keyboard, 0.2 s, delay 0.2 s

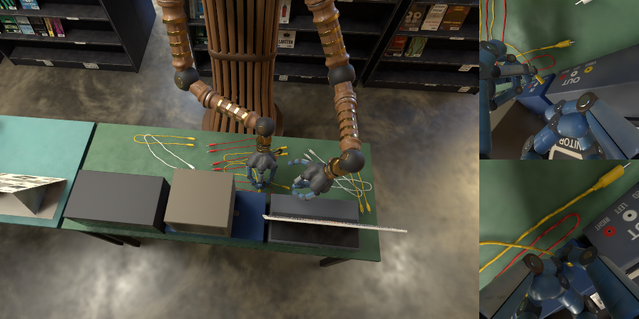R 57 1219 422, -6 79 -61, -8 -61 -79, 0, tips 0 15 156, 7 -4 176, 0 -24 111, -6 -2 176. L 198 1129 386, -56 83 -4, 83 56 6, 0, tips 0 -14 159, 107 0 179, 0 24 113, -20 0 179. Base. Camera 2061, -2 91 41, 100 3 0

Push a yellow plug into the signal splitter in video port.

R> thumb 0 0 -1 index 2 3 -1 ring -2 -1 0
